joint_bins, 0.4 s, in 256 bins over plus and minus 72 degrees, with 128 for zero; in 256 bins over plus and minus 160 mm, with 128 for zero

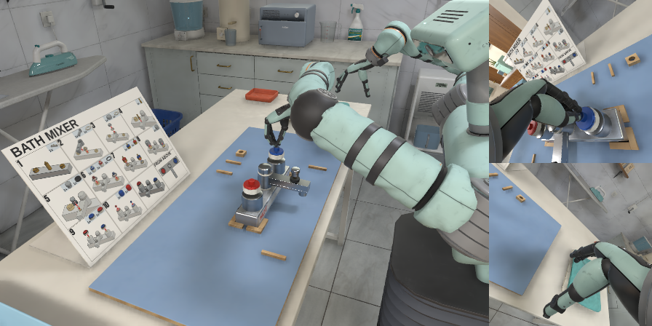R joints 139 132 -98 131 -122 96 -170, 403 -427 189, 0 0 -100, 98 -20 0, 81, tips 13 -10 103, 20 89 104, 6 90 105. L joints 128 18 -84 76 120 -122 154, 549 -92 139, 0 0 -100, -87 -50 0, 0, tips 13 -34 105, 20 -42 105, 5 -43 106. Torso joints 132. Base. Camera 264 759 587, 36 -79 -50, -92 -40 -3

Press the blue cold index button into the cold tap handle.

128 128 128 128 128 128 128 255 128 128 128 128 128 128 128 128 128 128 128 128 129 128 128 128 0 130 109 118 125 138 124 127 137 122 128 128 128 128
